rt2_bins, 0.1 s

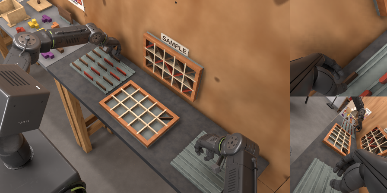R 500 -252 131, 0 0 -100, 17 99 0, 14, tips 13 26 104, 20 53 105, 5 53 105, -9 33 55, -17 33 50. L 670 407 41, 0 0 -100, -100 0 0, 15, tips 13 -26 104, 20 -53 105, 5 -53 105, -8 -34 55, -18 -33 50. Base. Camera 41 -435 995, 45 45 -78, 71 -70 0

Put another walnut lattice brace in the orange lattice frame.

0 128 128 128 128 128 128 210 128 128 128 128 128 128 128 128 128 128 128 128 128 128 128 128 128 125 128 126 130 208 128 128 128 128 128 128 128 128 128 128 128 128 128 128 128 128 128 128
